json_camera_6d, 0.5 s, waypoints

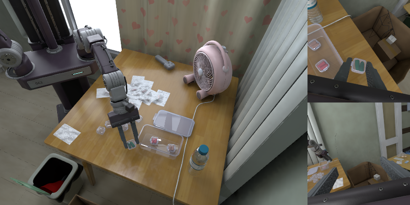R -779 -70 766, 71 59 -38, -69 53 -49, 110. L -91 163 785, 20 92 33, -91 30 -29, 37. Camera 810, 2 -64 -77
{"right": {"position": [-0.779, -0.070, 0.766], "rotation": [0.088, -0.617, -0.782, -0.694, 0.525, -0.493], "gripper": 0.110}, "left": {"position": [-0.091, 0.163, 0.785], "rotation": [0.368, 0.242, -0.898, -0.907, 0.304, -0.290], "gripper": 0.037}}

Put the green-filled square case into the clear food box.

{"right": {"position": [-0.779, -0.070, 0.766], "rotation": [0.088, -0.618, -0.781, -0.694, 0.525, -0.493], "gripper": 0.110}, "left": {"position": [-0.028, 0.133, 0.807], "rotation": [0.665, -0.073, -0.743, -0.517, 0.673, -0.529], "gripper": 0.027}}
